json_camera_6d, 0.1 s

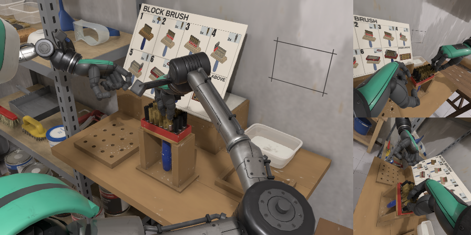R -21 -12 877, 5 73 68, -40 -61 68, 6, tips 14 37 124, 23 56 125, 6 59 125, -10 42 56, -22 41 51. L -154 -59 943, 51 85 -12, -78 40 -47, 22, tips 16 -21 107, 17 -73 108, 6 -43 74, -10 -40 66, -22 -39 60. Base. Camera 692, -1 -85 -53
{"right": {"position": [-0.021, -0.012, 0.877], "rotation": [-0.914, 0.307, -0.264, -0.402, -0.612, 0.681], "gripper": 0.006, "thumb": [0.014, 0.037, 0.124], "index": [0.023, 0.056, 0.125], "middle": [0.006, 0.059, 0.125], "ring": [-0.010, 0.042, 0.056], "little": [-0.022, 0.041, 0.051]}, "left": {"position": [-0.154, -0.059, 0.943], "rotation": [0.353, -0.334, -0.874, -0.784, 0.404, -0.471], "gripper": 0.022, "thumb": [0.016, -0.021, 0.107], "index": [0.017, -0.073, 0.108], "middle": [0.006, -0.043, 0.074], "ring": [-0.010, -0.040, 0.066], "little": [-0.022, -0.039, 0.060]}, "base": [0.000, 0.000, 0.000]}

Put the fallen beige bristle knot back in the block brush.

{"right": {"position": [-0.021, -0.006, 0.882], "rotation": [-0.914, 0.308, -0.263, -0.402, -0.614, 0.680], "gripper": 0.000, "thumb": [0.013, 0.044, 0.122], "index": [0.023, 0.055, 0.125], "middle": [0.005, 0.052, 0.122], "ring": [-0.010, 0.043, 0.056], "little": [-0.021, 0.041, 0.051]}, "left": {"position": [-0.154, -0.060, 0.943], "rotation": [0.352, -0.334, -0.874, -0.784, 0.404, -0.470], "gripper": 0.022, "thumb": [0.016, -0.022, 0.107], "index": [0.017, -0.072, 0.108], "middle": [0.006, -0.043, 0.073], "ring": [-0.010, -0.041, 0.065], "little": [-0.021, -0.039, 0.060]}, "base": [0.000, 0.000, 0.000]}
